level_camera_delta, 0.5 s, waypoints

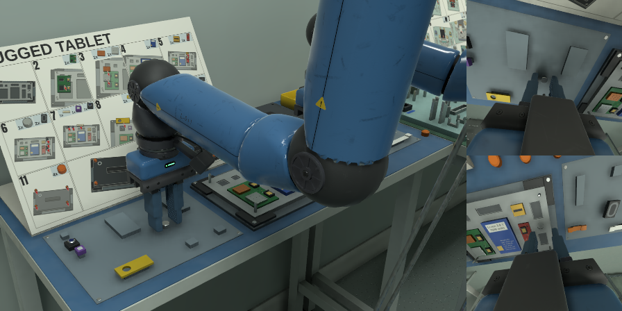R 164 437 896, 0 100 0, 78 0 63, 32. L -108 467 698, 0 100 0, 77 0 63, 26. Base. Camera 487, 0 45 89, 100 0 0

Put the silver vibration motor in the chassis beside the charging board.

R602499633500504500500 L500503500500500500474 B500500500
